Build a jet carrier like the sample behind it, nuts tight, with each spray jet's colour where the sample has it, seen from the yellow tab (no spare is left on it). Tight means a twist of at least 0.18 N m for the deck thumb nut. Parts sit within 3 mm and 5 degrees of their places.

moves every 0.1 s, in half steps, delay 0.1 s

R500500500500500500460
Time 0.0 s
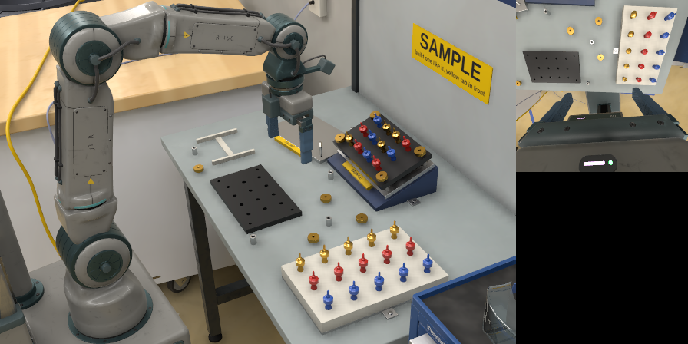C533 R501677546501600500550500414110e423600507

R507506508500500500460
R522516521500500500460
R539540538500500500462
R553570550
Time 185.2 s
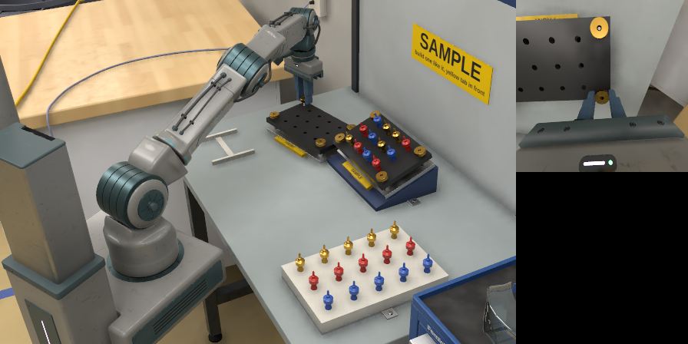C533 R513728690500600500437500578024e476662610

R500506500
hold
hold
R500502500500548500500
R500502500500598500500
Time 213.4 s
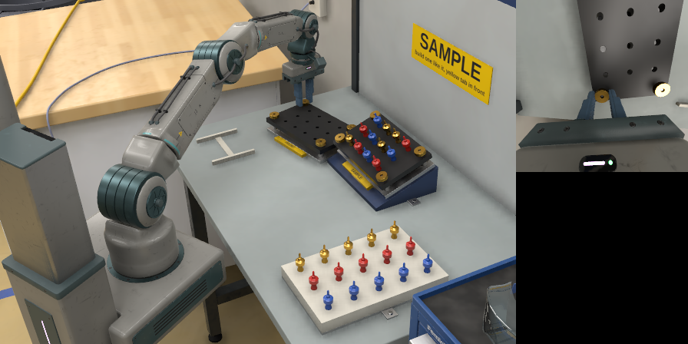C533 R513730690500600500416500445025e463660618

hold
R501498497500532500500
R501498497500560500500
R501498497500548500500
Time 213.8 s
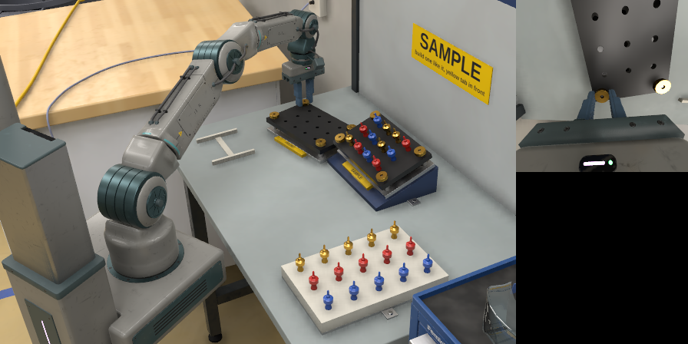C533 R513730690500600500411500454025e463660618

R501498497500520500500
hold
hold
R500498500498534501500
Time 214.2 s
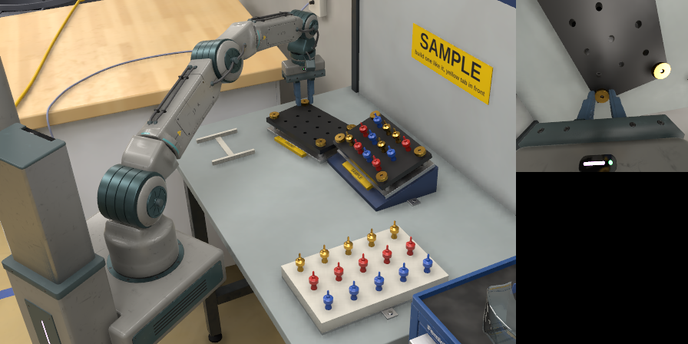C533 R513730689500600501403500474025e462660618

R500498500498562501500
R500498500499548498500
R500498500499520498500
R500498500500504500500
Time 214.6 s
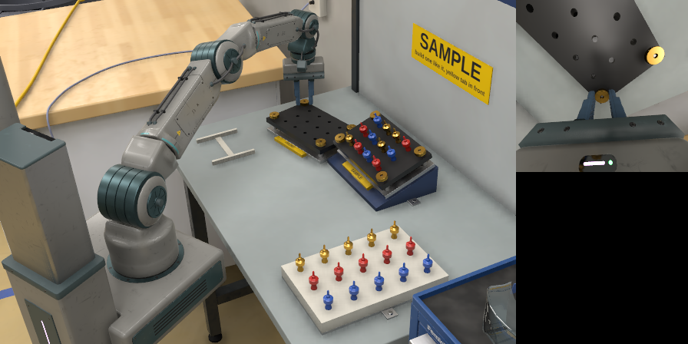C533 R513730689500600500400500500024e462661619

hold
R502498499500492500510
R502498499500452500508
R500500500501410502500
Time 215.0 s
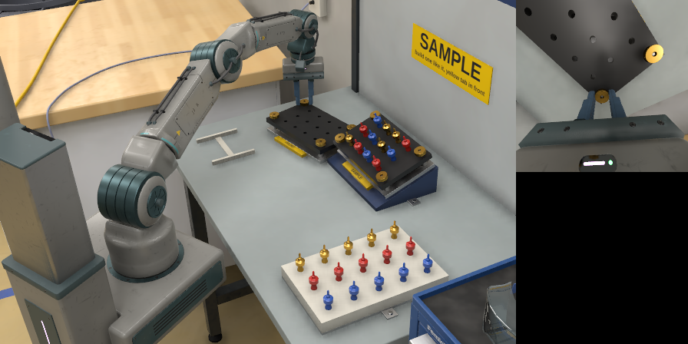C533 R513730689500600500400500503024e462661619

R498500501501386502500
R499500498500380500500
R501500497502380499500
R500500500503380501500
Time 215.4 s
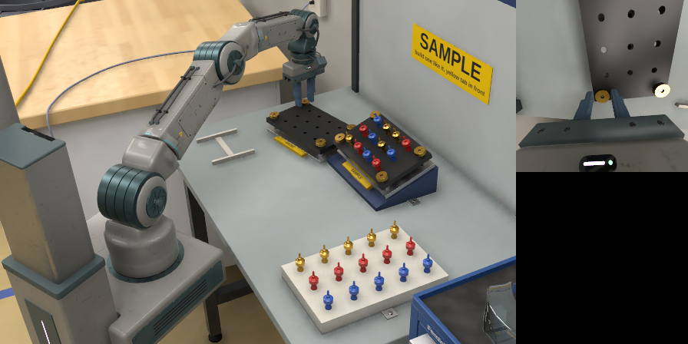C533 R514729689500600500425500434032e464660617

R500500500500380500500
R500500500500394500468
R500498500500458500500
R501498497500528500500
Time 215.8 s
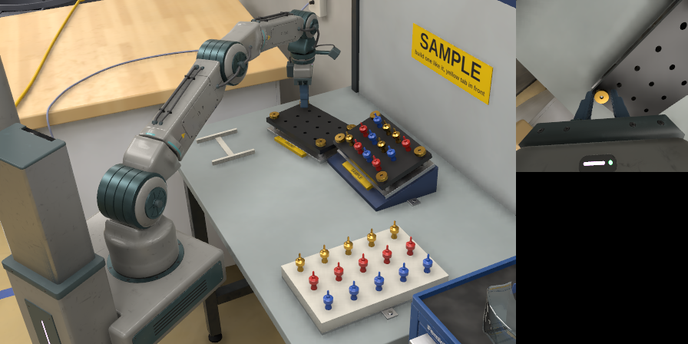C533 R513730689500600500498500400025e466660616

R501498497500564500500
R499498498500568500500
R500498500498546501500
hold
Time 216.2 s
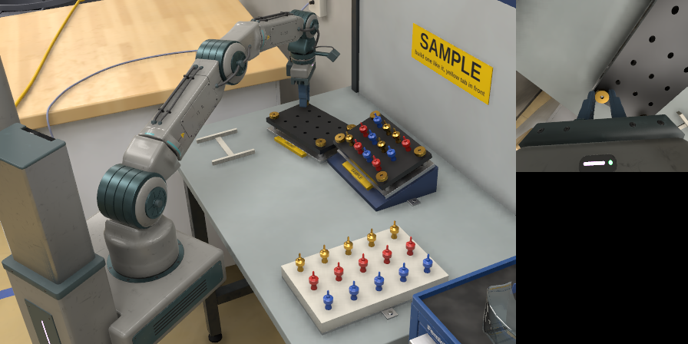C533 R513730689500600501468501405024e465659616

hold
hold
R502500499500534500500
R502500499500562500500
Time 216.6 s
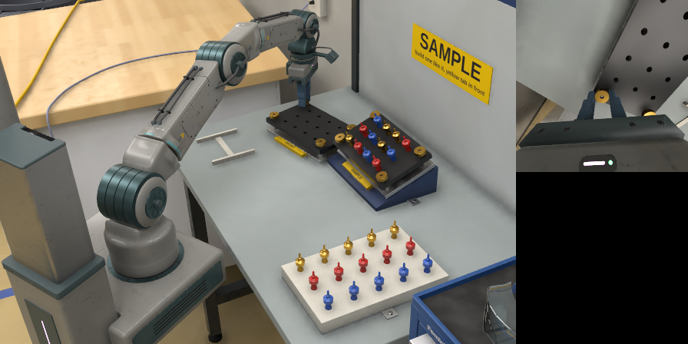C533 R513730689500600500461500408024e465660617

R500500500500550500500
R498500501499522498500
hold
R500500500500500500500
